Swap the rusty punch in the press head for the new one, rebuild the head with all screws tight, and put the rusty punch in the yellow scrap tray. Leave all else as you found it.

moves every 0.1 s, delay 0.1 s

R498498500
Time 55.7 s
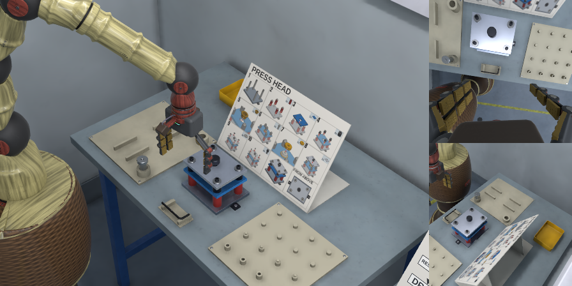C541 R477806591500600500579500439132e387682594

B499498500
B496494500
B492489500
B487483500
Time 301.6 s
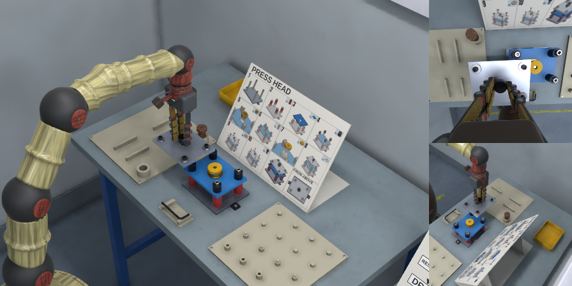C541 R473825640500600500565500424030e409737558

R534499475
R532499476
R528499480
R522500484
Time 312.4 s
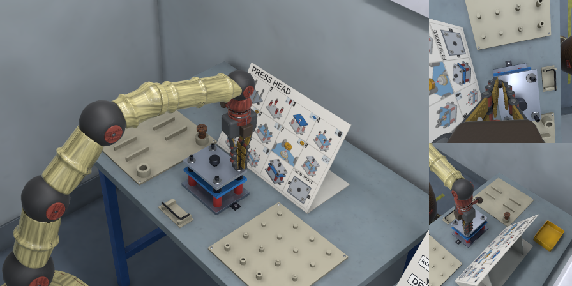C541 R513832620500600500410500456010e430746558

R499499500500558500500
R499499500500558500500
R499499500500545500511
R499499499500523500500
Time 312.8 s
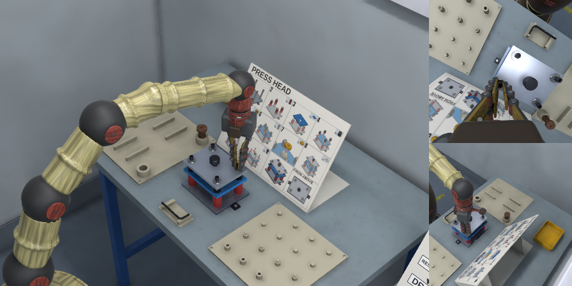C541 R513832621500600500409500540010e430746558

R499499499500507500500
hold
hold
hold
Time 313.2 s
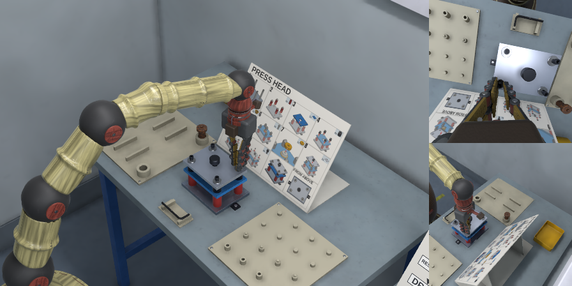C541 R513832621500600500419499559017e430746558

hold
hold
hold
R498498500500476499500
R498498500500452499500
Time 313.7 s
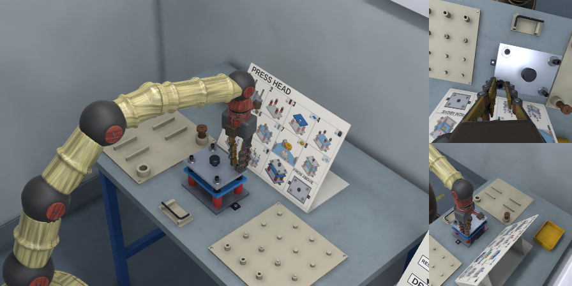C541 R513832620500600500416500555021e430746558

R499498499500443500500
R499498499500442500500
R499499499500442500500
R499498499500442500500
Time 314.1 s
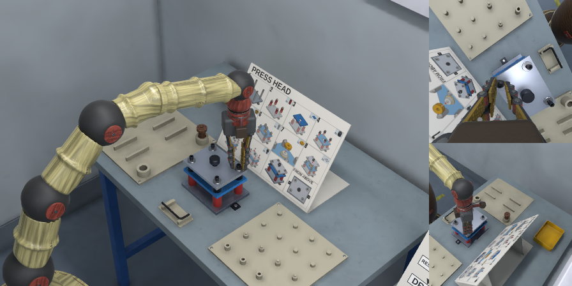C541 R512832620500600500404500473021e429746558

R500498499500442500500
R500498499500442500500
R499499499500442500500
R499498499500442500500
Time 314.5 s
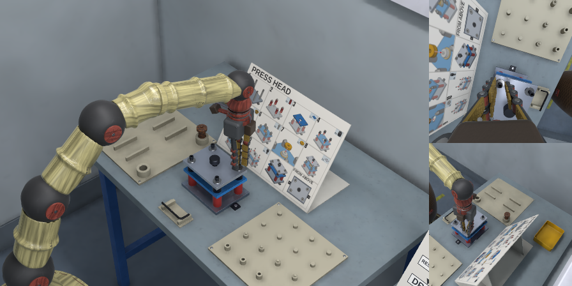C541 R513832620500600500459500409021e429746558

R499498499500442500500
R499498500500442500500
R499498500500442500500
R500498500500442500500
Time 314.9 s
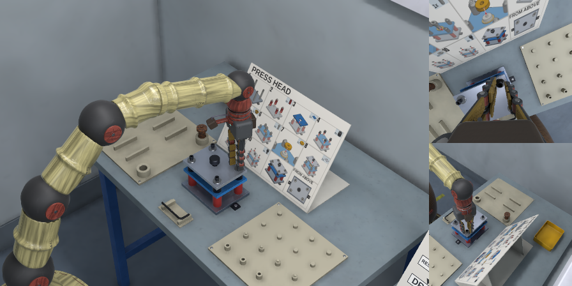C541 R513832620500600500543500410021e429746557

R500498499500442500500
R499499499500442500500
R499499500500442500500
R499498500500442500500
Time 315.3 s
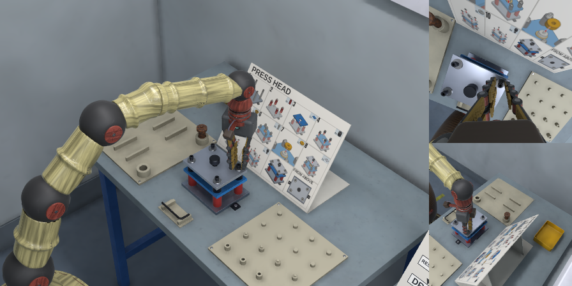C541 R513832620500600500597500475021e430746558

R499498500500442500500
R498498500500442500500
R498498500500442500500
R498498500500442500500
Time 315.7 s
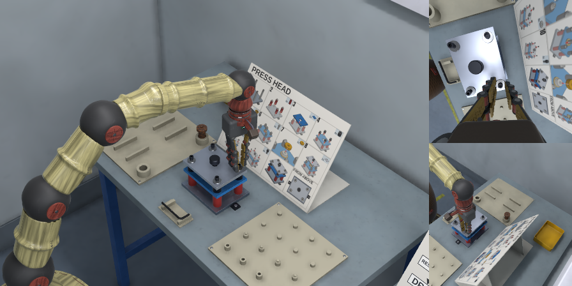C541 R513832621500600500581500558021e430746558

R499499499500442500500
R499499499500442500487
R499498499501442500500
R498498500501446500500
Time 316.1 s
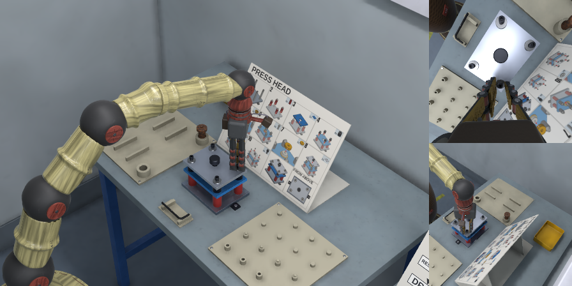C541 R513832621500600500508500600021e430746558

R498498499500466500500
R499498499500488500500
hold
hold
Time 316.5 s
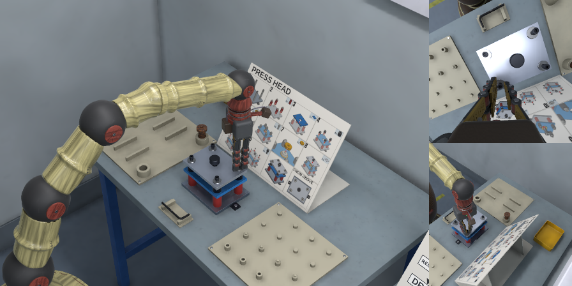C541 R513832621500600500467500594015e430746558

hold
hold
R498498500500524500496
R498499500500548500500
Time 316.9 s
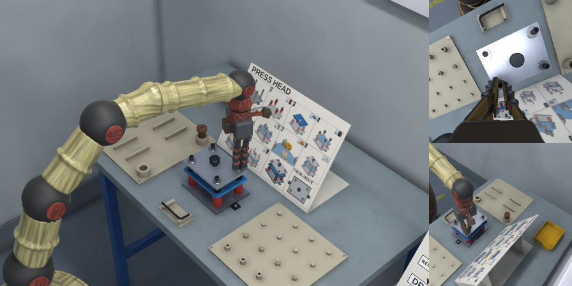C541 R513832621500600500471500596010e430746558

R498499499500557500500
R498499499500558500500
R498499499499558500500
R498499499499558500500
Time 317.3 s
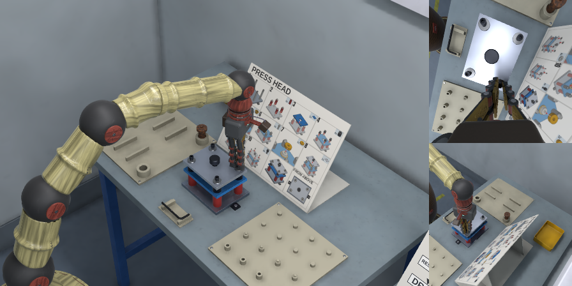C541 R513832621500600501553499585009e429746558

R498499499500558500500
R498499499500558500500
R498499499500558500500
R498499499500558500500
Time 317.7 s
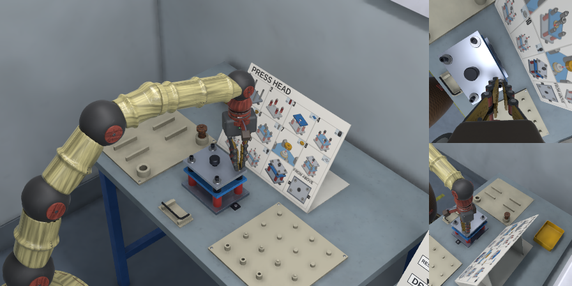C541 R513832620500600500599500514009e429746558

R498499499500558500500
R498499499500558500500
R498499499500558500500
R498499499500558500500
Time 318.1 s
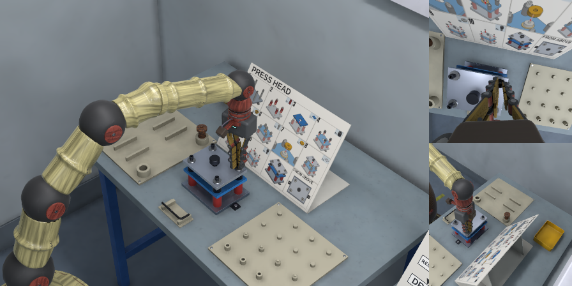C541 R513832620501600500575500433009e429746558

R498499499500558500500
R498499500500558500500
R498499500500558500500
R498499500500558500500
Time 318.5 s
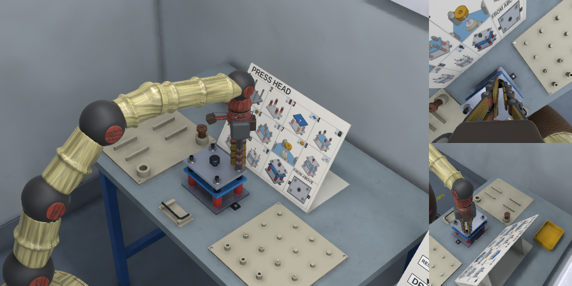C541 R513832620500600500497500400009e430746558

R498499500500557500500
R498499500500557500500
R498499500500558500500
R498499500500558499500
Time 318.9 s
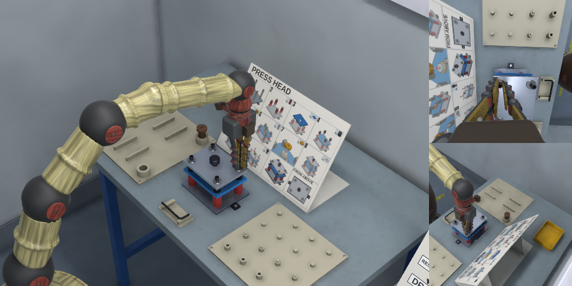C541 R513832620500600500422500437009e430746558

R498499500500558499500
R498499500500558500500
R498499500500558500500
R498499500500554500512
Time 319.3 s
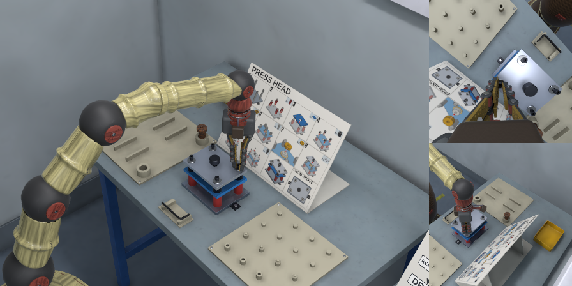C541 R513832621500600500402500519009e429746558

R498499500500535500500
R498499499500514500500
R498499499500503500500
hold
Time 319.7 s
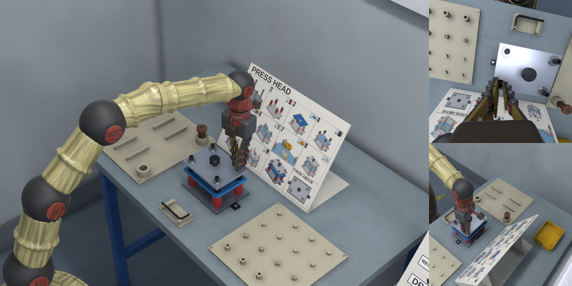C541 R513832621500600500419500559009e429746558

hold
hold
hold
hold
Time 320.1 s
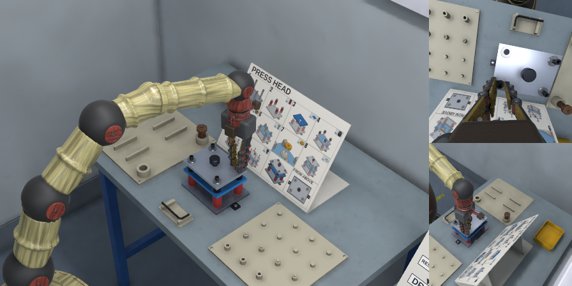C541 R512833621500600500419500559021e429746558

hold
R500498500500476500500
R500498500500451500500
R499498499500442500500
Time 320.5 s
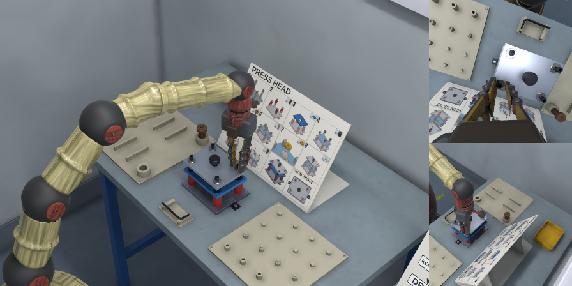C541 R513832621500600500407500537021e430746558

R498498498500442500500
R498498499501442500500
R499498499500442500500
R500498499500442500500
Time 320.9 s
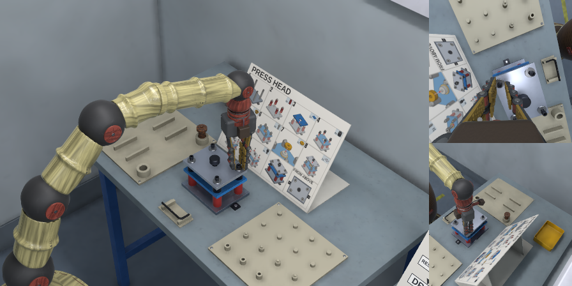C541 R512832620500600500412500453021e429746558

R500498500500442500500
R500498499500442500500
R499498499500442500500
R499498499500442500500
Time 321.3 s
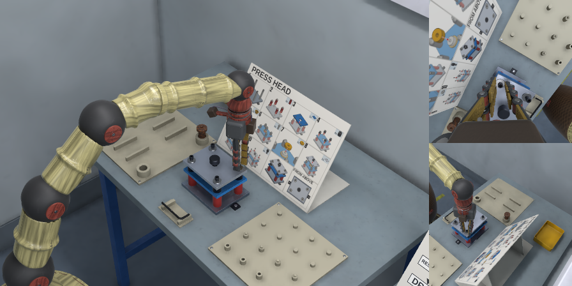C541 R513832620500600500480500402021e429746558

R499499500500442500500
R499499500500442500500
R499499500500442500500
R500498499500442500500
